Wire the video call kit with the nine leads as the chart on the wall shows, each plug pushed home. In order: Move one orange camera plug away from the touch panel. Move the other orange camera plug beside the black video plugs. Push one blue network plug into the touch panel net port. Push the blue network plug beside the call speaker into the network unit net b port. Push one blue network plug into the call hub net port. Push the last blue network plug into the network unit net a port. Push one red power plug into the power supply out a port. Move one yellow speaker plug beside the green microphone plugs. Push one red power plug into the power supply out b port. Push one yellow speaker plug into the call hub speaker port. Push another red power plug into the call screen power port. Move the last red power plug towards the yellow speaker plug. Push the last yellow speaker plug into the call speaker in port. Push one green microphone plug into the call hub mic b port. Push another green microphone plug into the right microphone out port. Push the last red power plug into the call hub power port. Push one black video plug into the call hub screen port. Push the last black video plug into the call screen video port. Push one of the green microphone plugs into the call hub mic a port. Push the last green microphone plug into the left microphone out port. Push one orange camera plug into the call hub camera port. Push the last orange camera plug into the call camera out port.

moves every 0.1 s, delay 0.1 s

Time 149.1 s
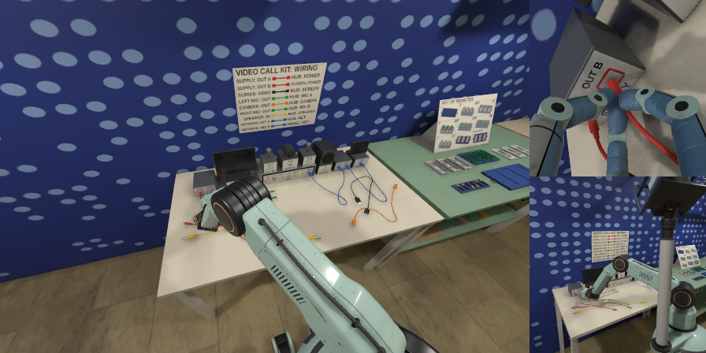C544 R432670396474542587514591460002t500490647i508504643m493504643e489574308 E486544

R496499513
R496499516
hold
hold
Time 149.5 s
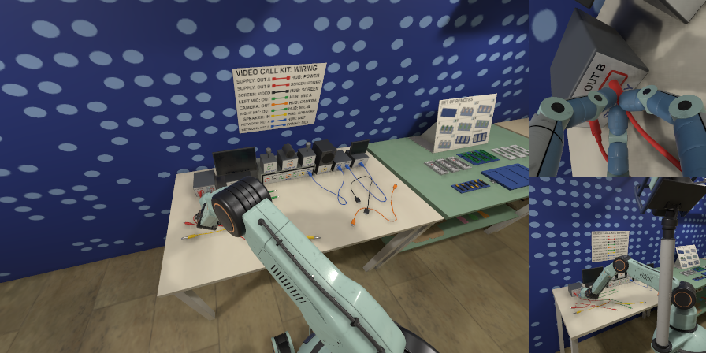C544 R431669398474542587514591460003t500490647i509505641m492505642e489575310 E486544

R498500509
R499500504
R500500502
R500500501
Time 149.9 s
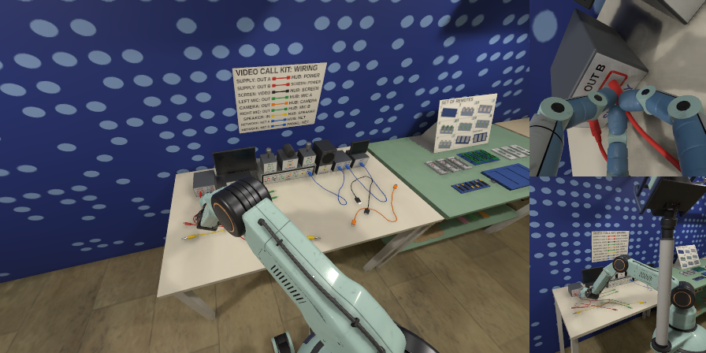C544 R432669396474542587514591461003t500490647i508504642m492504642e489574308 E486544

R500499501
hold
hold
Rt500492500i509506505m491507505
R500499501i510507506m489508506
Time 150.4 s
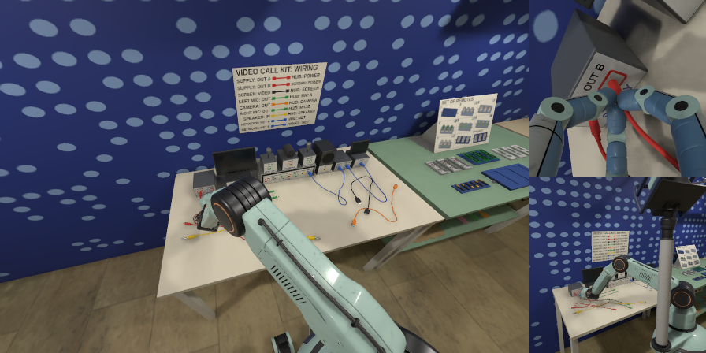C544 R432669396474541587513591461002t500490647i508504642m492503642e489574308 E486544

R500499499i512508506m488509506
R501498495i505503502m495503502
R503489486498498498500i499500499m501500499
R504482477496495494500i497498499m503498499
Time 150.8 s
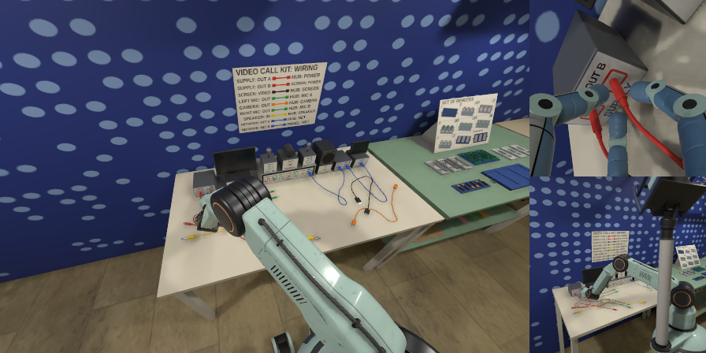C544 R433669394474541587514591461024t500482647i518511648m482511648e489573307 E486544

R504483471492490486500
R503489469487484479500
R502493470485478478500
R502496472485475480500
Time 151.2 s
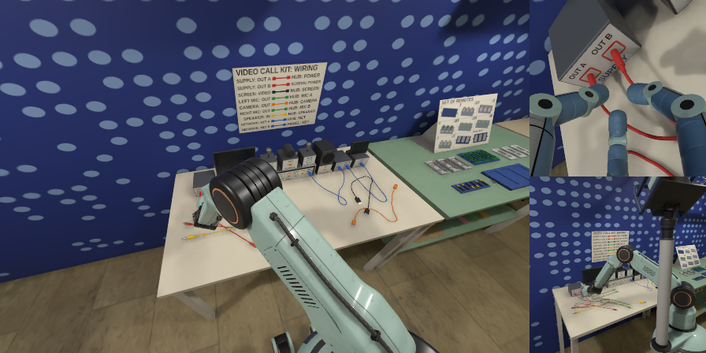C544 R434663381470559575542579455020t500482647i516509647m484509647e493558303 E486544

R502499475487475483500
R501500477488474487500
R500500477486475494500
R500499477482477501500
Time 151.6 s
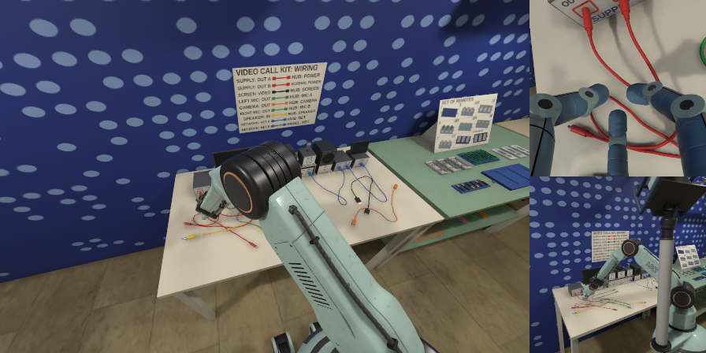C544 R434663370462578549573558464020t500482647i516509647m485509647e500548302 E486544

R502501476483475503500
R502502475489470504500
R501501473494467508500
R501502471496467512500
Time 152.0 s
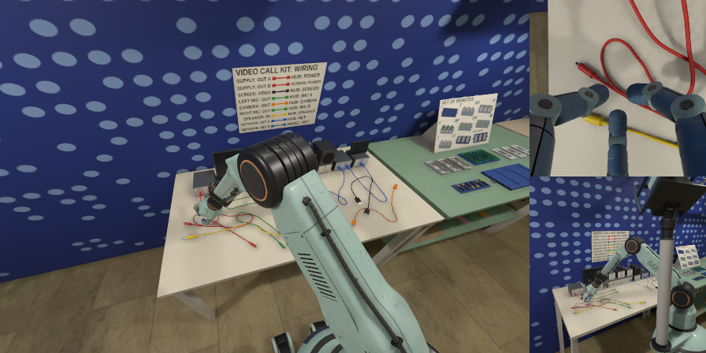C544 R434663358446583515582556485019t500482647i516509647m485509647e506546305 E486544

R501502471496470514500
R501502470497475514500
R500501477498483511500
hold
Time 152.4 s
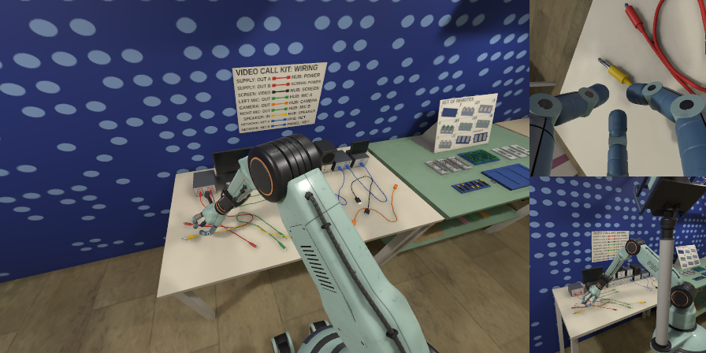C544 R434664344431571487570570514019t500482647i516509647m485509647e510549310 E486544

hold
hold
R490507500500499500500
R481514501500498500500
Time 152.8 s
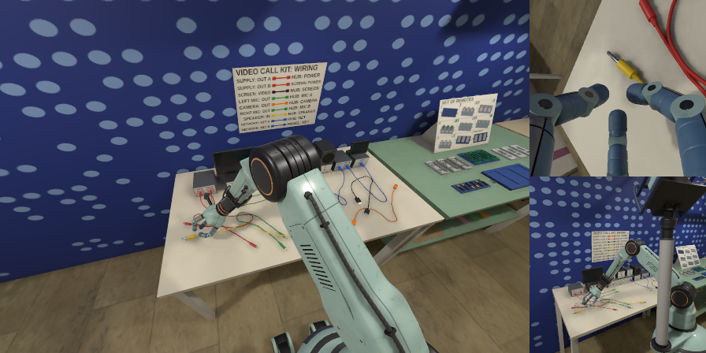C544 R434664343430569484568572515019t500482647i516509647m485509647e510551311 E486544

R481518501500498500500
R487518502500499500500
R493518501500499500500
R497517500500499501500
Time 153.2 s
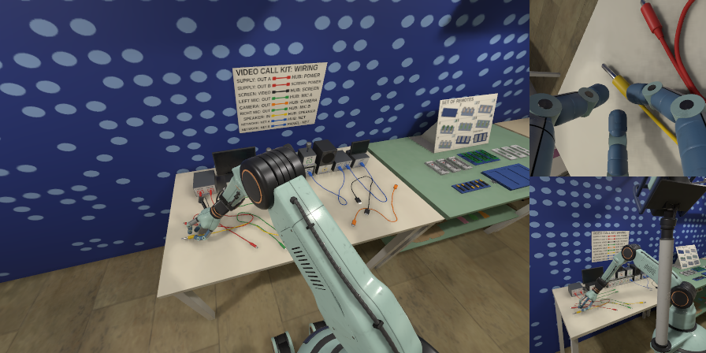C544 R427671344431570482567572517019t500482647i516509647m485509647e505558313 E486544

R499514500500499501500
R500510500
R501505500i500501500m500501500
hold
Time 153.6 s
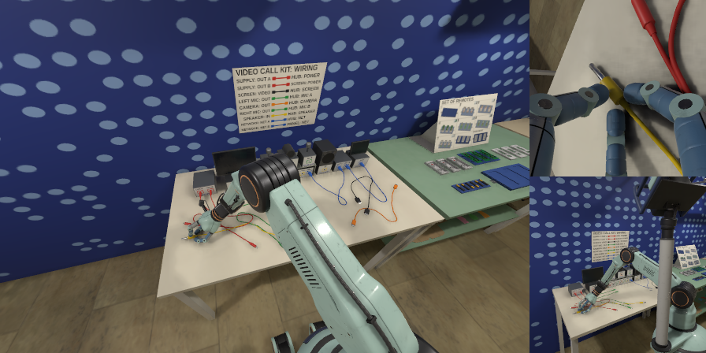C544 R426676344430569481566572518017t500482647i515506646m485506646e503564315 E486544

Ri501504501m499504501
Ri501505501m499505501
Rt500506500i490497499m510497499
Ri484494491m516494491
Ri486494492m514494492
Rt500503499i492497494m509498494
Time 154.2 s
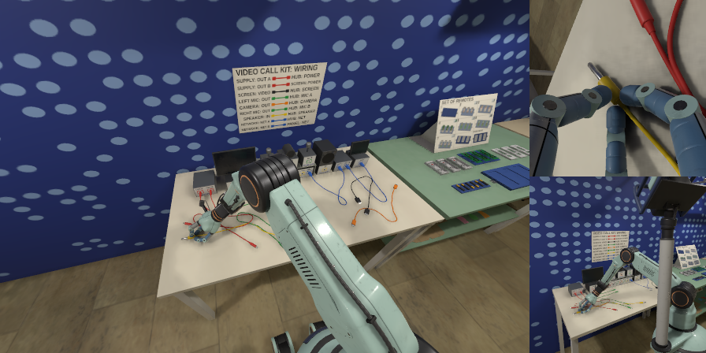C544 R426677344430569481567572518006t500486647i509503645m491503645e503564315 E486544

Rt500505499i493499496
Rt500507498
Rt500509497m508499496
hold
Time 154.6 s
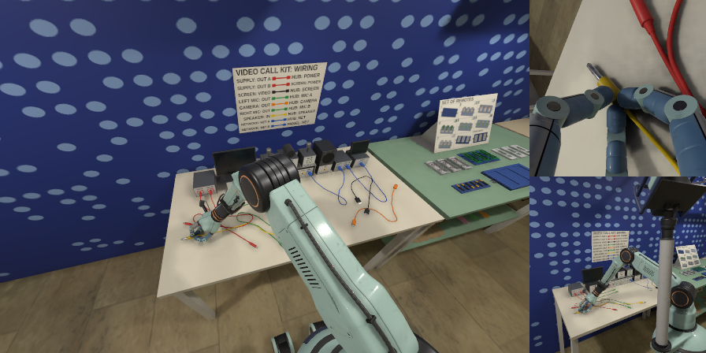C544 R426677344430569481566572518005t500487647i509503644m492503644e503564315 E486544

hold
hold
hold
R500496500
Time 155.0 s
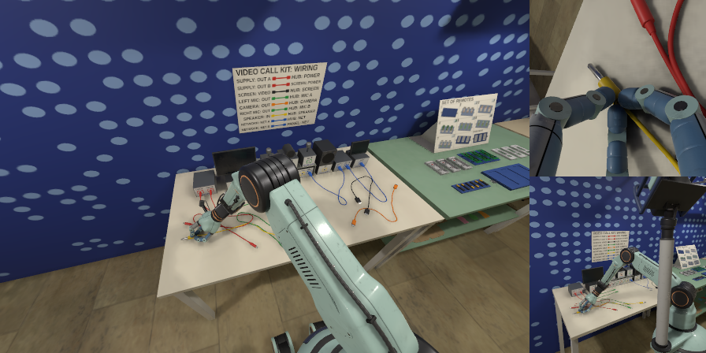C544 R426676344430569481566573518005t500488647i509504644m492504644e503564315 E486544

R500489500
R500479501
R500474501t500493501
R500482500t500490501
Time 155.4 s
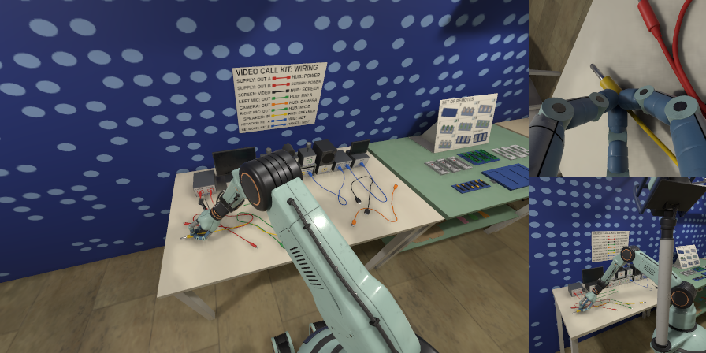C544 R426672344430569481567572518001t500492646i508504643m493504643e504560314 E486544

Rt500488502
Rt500497501
R500500500t500504500
Rt500507499
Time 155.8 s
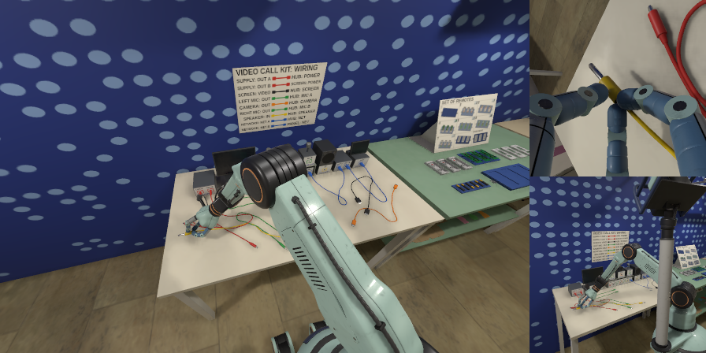C544 R426667344430569481567572518008t500481648i508503643m493503643e505557312 E486544

R501498501
R508492506500503500500
R517485512501506500500
R528482519500509500500
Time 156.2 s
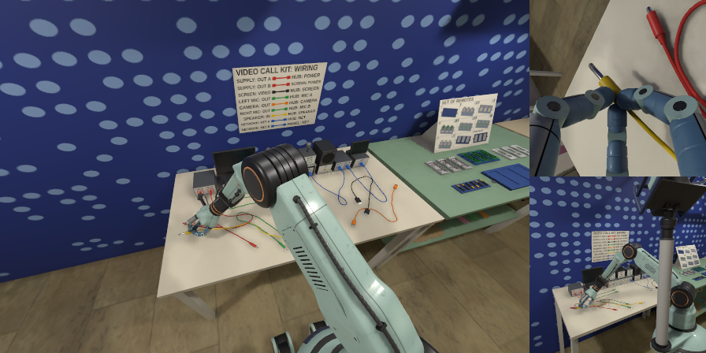C544 R428665345430569482567572517003t500488647i508503643m493503643e507555312 E486544

R538483525499512500500
R547486529499516500500
R552490529498518500500
R555494528498520499500
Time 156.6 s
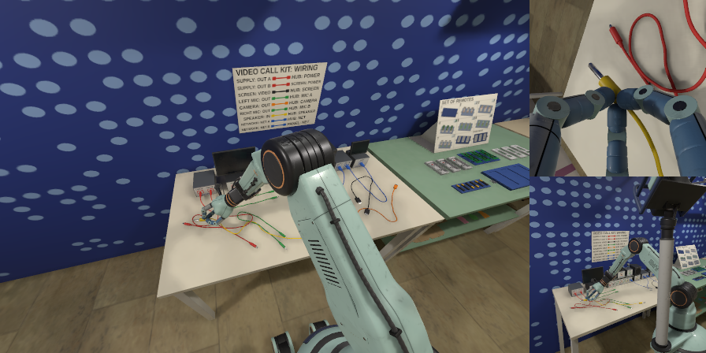C544 R444658356428569495569573504003t500488647i508503643m493503643e517547312 E486544

R557497526498521498500
R557500524497521498500
R558502524497522499500
R558502524498523499500
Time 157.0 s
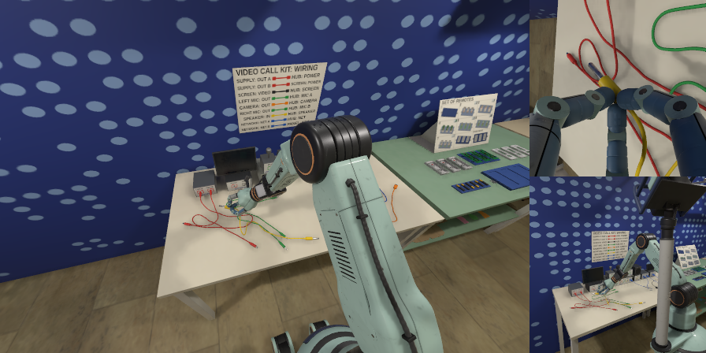C544 R469657368430570515567571479003t500488647i508503643m493503643e529541313 E486544

R557503523499523498500
R558503522499522498500
R559503523499522498500
R559504523499522498500
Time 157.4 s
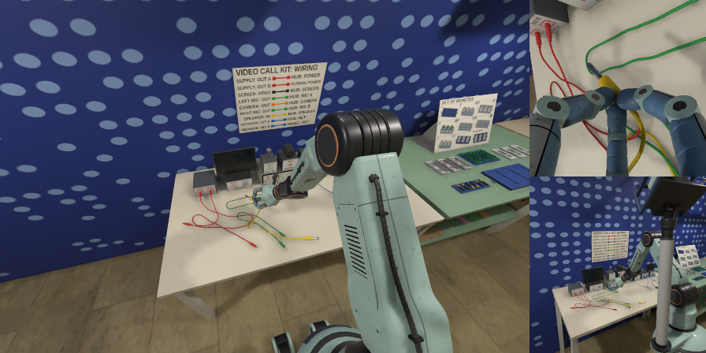C544 R495658379440572536557570456003t500488647i508503643m493503643e539538313 E486544

R558505524500521498500
R558506524500521498500
R558506525501520498500
R557506525502519498500
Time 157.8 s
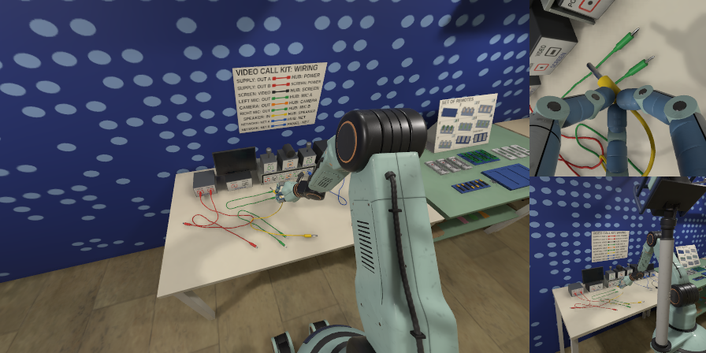C544 R521660390456573552541568439003t500488647i508503643m493503643e548538314 E486544

R557507526502519498500
R555508527502517499500
R551508529503514499500
R541510530503511498500
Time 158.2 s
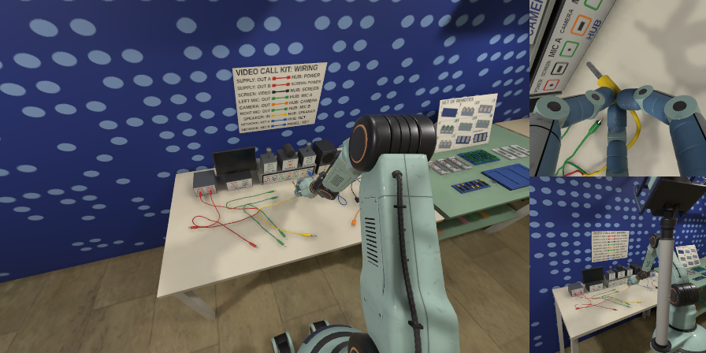C544 R546663401473572563524569432003t500488647i508503643m493503643e556543318 E486544

R531511530503509498500
R515511529504505499500
R503510526
R499506517502499500500
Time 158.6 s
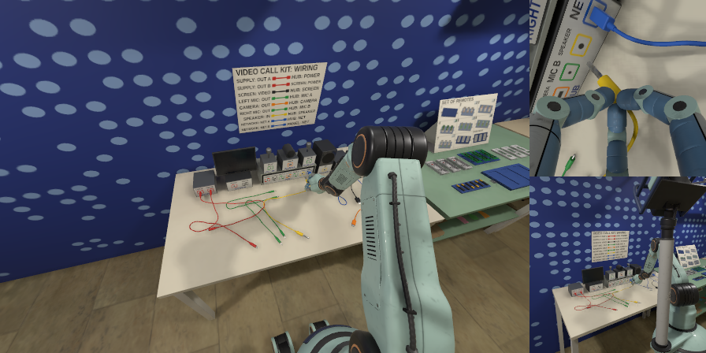C544 R560667414482570569517572432003t500488647i508503643m493503643e561551323 E486544

hold
hold
hold
R497501502
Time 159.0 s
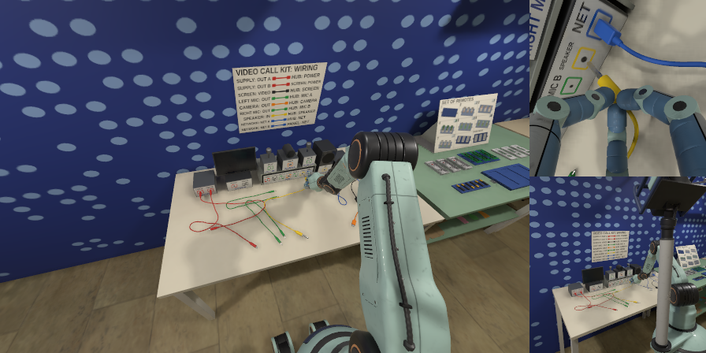C544 R560669418481569570517573433003t500488647i508503643m493503643e561555325 E486544

R495502504
R496501505
R498500504
R499500504
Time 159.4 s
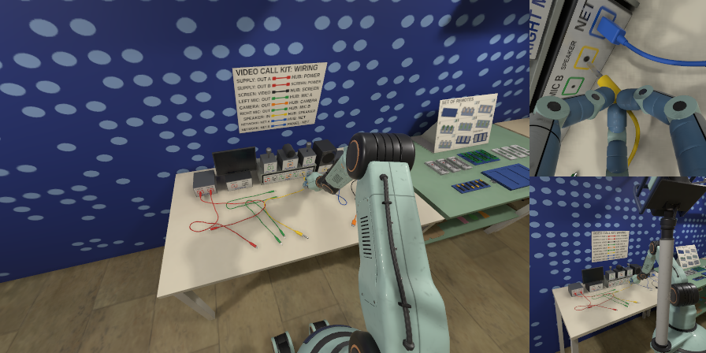C544 R559669420481569570517573434003t500488647i508503643m493503643e561556326 E486544

R499501504
R499501505
R499500505
hold
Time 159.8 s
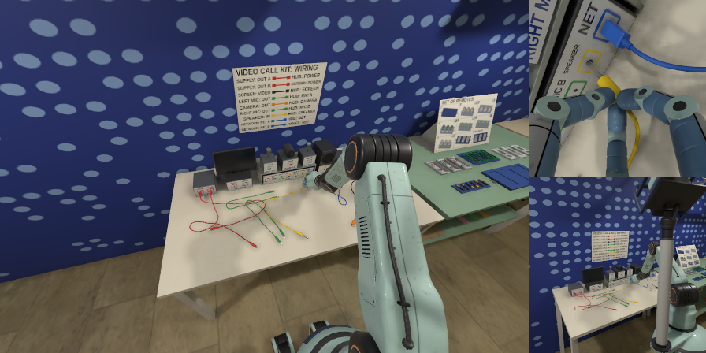C544 R558670422481569570517573434003t500488647i508503643m493503643e560557326 E486544

R500500501
hold
hold
hold
R500500500506500501500
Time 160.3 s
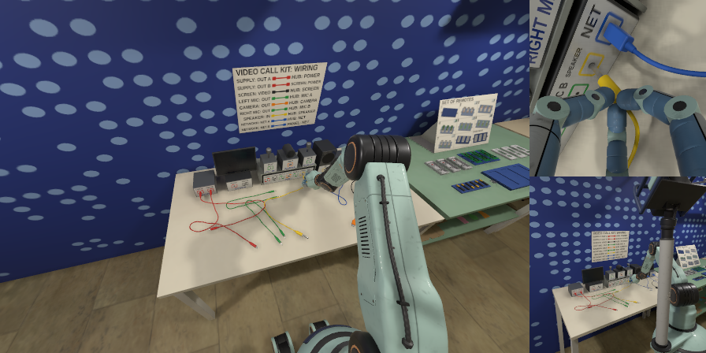C544 R558670422481569570517573434003t500488647i508503643m493503643e560557327 E486544

R500501501512500503500
R501501503515500504500
R501501505515500504500
R499501509515500504500
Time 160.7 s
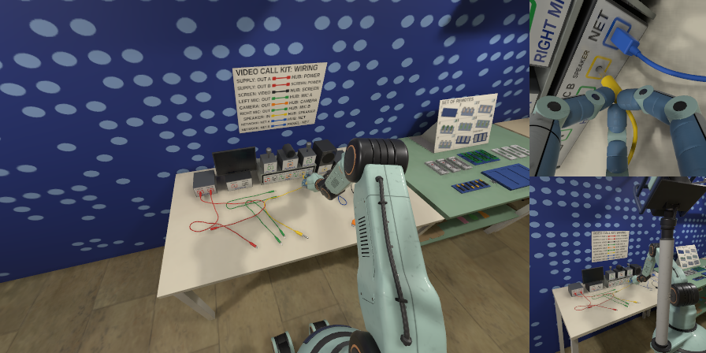C544 R558670423479555581514584447003t500488647i508504643m493503643e562560328 E486544

R498501511514500503500
R498501510509500502500
R497500510
R496501513
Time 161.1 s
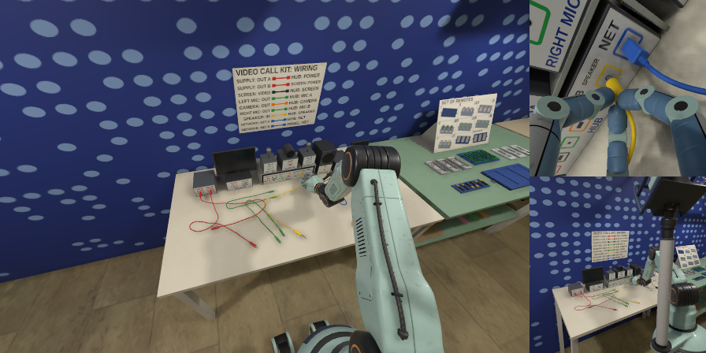C544 R558669426477541588510591460004t500488647i508504643m493504643e563567331 E486544

R496501515
R496500514
R496500513
hold
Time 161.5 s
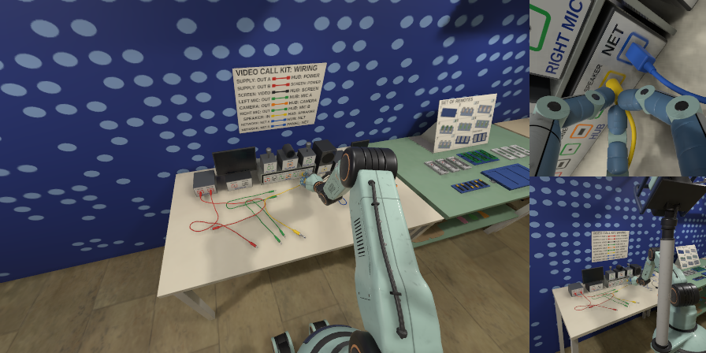C544 R557669429477541588510591460004t500488647i508504642m492504642e562568332 E486544

hold
R498501507
R499501501
R500501499
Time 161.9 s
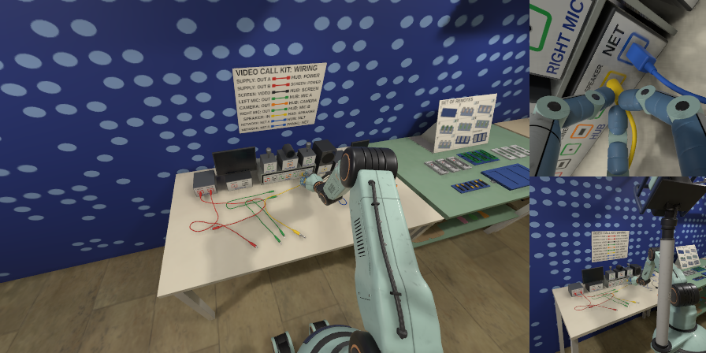C544 R557669429477541588510591460004t500488647i509504642m492504642e562568332 E486544

R500501498
R500500498i493499497m507499497
hold
hold
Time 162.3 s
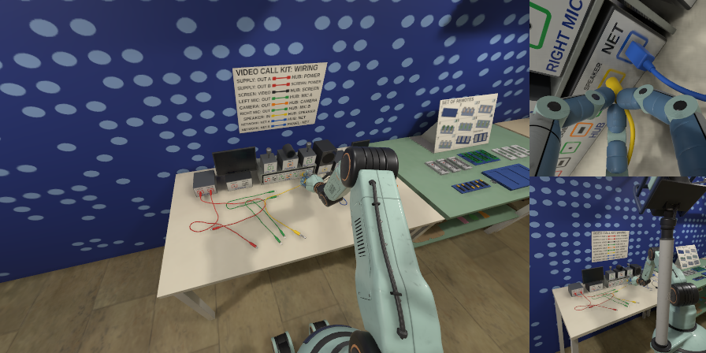C544 R558670428477541588510591461003t500488647i509503643m493503643e563568331 E486544

Rt500494500i508507504m490507504
Ri510509505m488508505
R500499497i511509505m487509505
R501497495i504503502m496503502
R502489488499501501500i499499500m501500500
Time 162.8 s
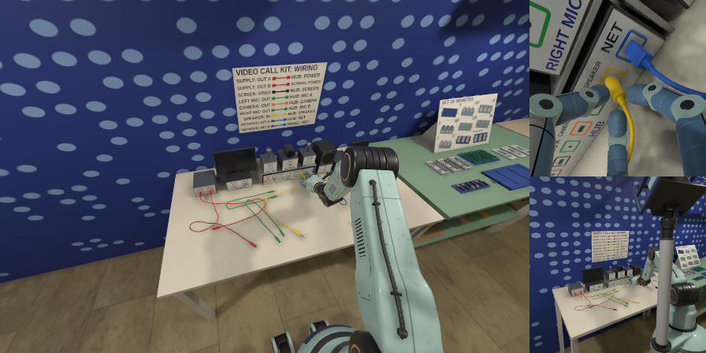C544 R558669427477541588510591461022t500483647i517510647m483510647e563568331 E486544

R501482479496503502500m503498499
R491482471488507507500i498498499
R479487466481510513500
R470492466478514516500
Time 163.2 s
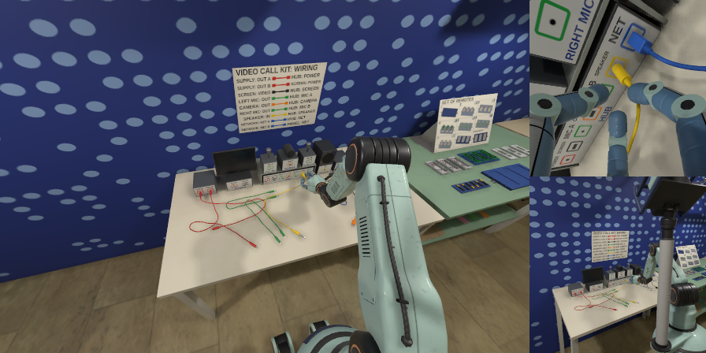C544 R557664418479547586503588453021t500482647i516509647m484509647e561557326 E486544

R468497469477516516500
R468500473477518515500
R469500474477520515500
R471499475478522513500
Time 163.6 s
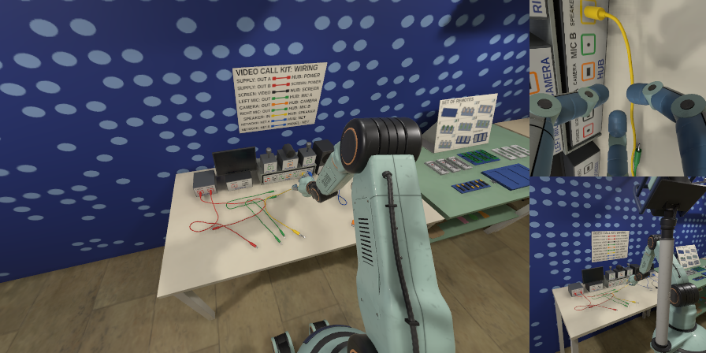C544 R544662404484568571471566431020t500482647i516509647m484509647e551543318 E486544

R472499475479522510500
R470500475479518504500
R468500474478515498500
R468501474479520498500
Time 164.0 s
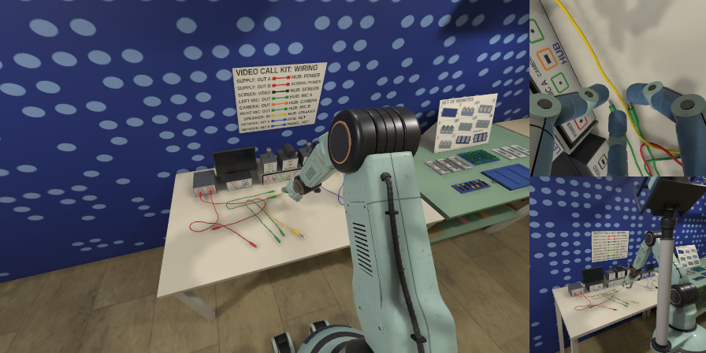C544 R532662393492586551441537428020t500482647i516509647m484509647e542537312 E486544

R471501476483526500500
R474501478485528500500
R475501479486529498500
R474501480487530496500
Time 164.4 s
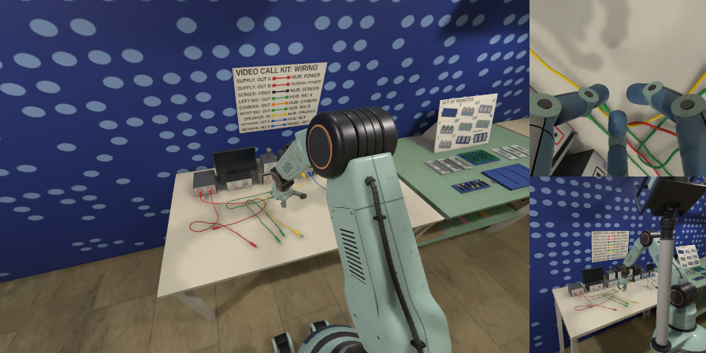C544 R520663381507596526418521446020t500482647i516509647m484509647e533537310 E486544

R473501480489530494500
R473501479490530492500
R474502478491530491500
R473502477492529489500
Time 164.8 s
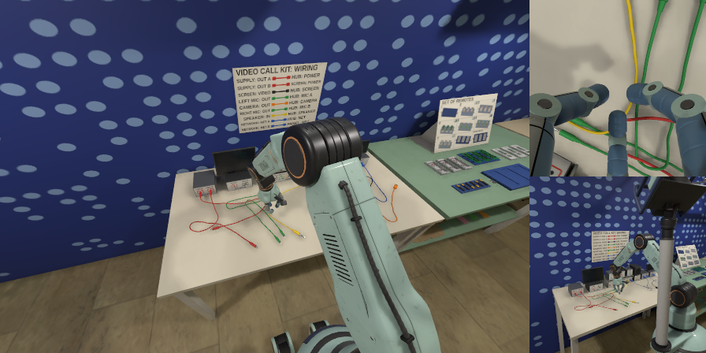C544 R509663371522597503404522485020t500482647i516509647m484509647e523543312 E486544

R471502476493529487500
R469502475494528484500
R467502473495527482500
R468502472497522482500
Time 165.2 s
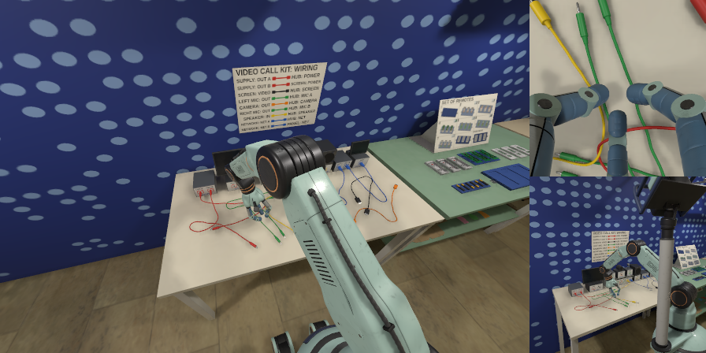C544 R497663360537590480412542524020t500482647i516509647m484509647e511554314 E486544

R468503471498518482500
R471503474495513482500
R477503480492507484500
R488502489494503490500
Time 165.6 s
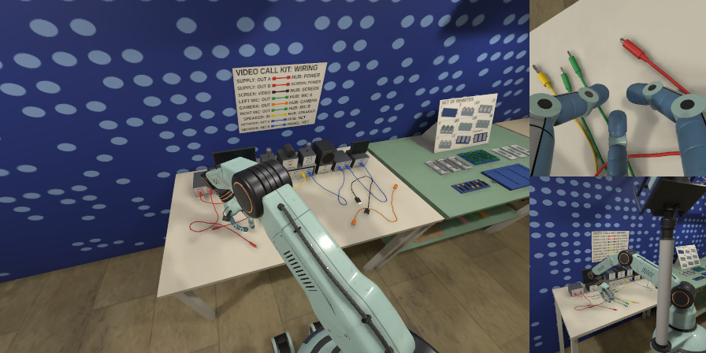C544 R483664347553577463436564543020t500482647i516509647m484509647e498570314 E486544

hold
R501500500
hold
R501502499
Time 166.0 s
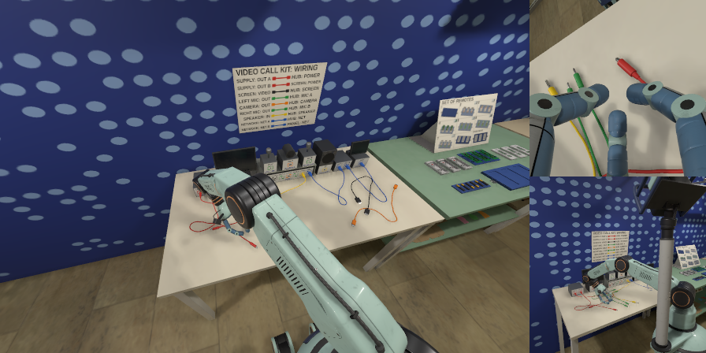C544 R480664344558570458444572541020t500482647i516509647m484509647e494578314 E486544

R506507492500499500500
R512511484
R512514483500499500500
R508517487500498500500
